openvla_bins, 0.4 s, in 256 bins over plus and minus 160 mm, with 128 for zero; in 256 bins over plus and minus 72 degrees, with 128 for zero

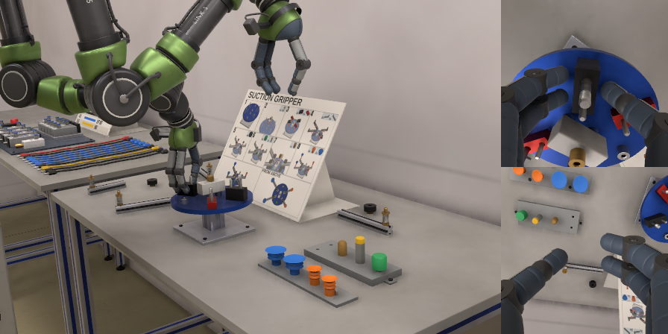R 59 -151 1160, 5 97 25, -76 -12 64, 30, tips 0 -24 146, 12 23 147, -12 23 147. L -147 39 1430, 3 98 21, 43 -20 88, 29, tips 0 24 146, 12 -23 147, -12 -22 147. Base. Camera 490, -5 -97 -25

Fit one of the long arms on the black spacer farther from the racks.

128 128 128 128 128 128 60 128 128 128 128 128 128 128 128 128 121 89 128 129 123 127 60 128 128 128 128 128 128 128 128 128 128 128 128
